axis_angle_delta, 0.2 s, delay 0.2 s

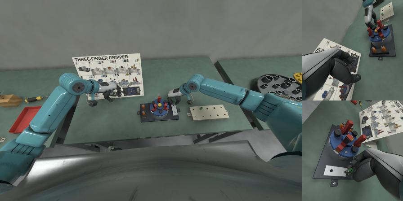R 429 -186 69, -9 -19 -98, 49 85 -21, 7, tips 16 34 124, 24 56 125, 7 56 126. L 431 176 173, 0 0 -100, -71 71 0, 30, tips 15 -24 124, 24 -70 125, 6 -69 125. Base. Camera 96 -5 652, 53 -4 -85, -8 -100 0

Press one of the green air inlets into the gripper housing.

right position: -0.1 -0.1 -0.8; rotation: 0.08 1.00 0.00 0.5; gripper: 0.0; thumb: 0.1 0.8 -0.2; index: -0.1 -0.4 -0.1; middle: -0.1 -0.6 -0.2
left position: 0.0 0.0 0.0; thumb: 0.0 0.0 0.0; index: 0.0 0.0 0.0; middle: 0.0 -0.1 0.0
base: 0.0 0.0 0.0
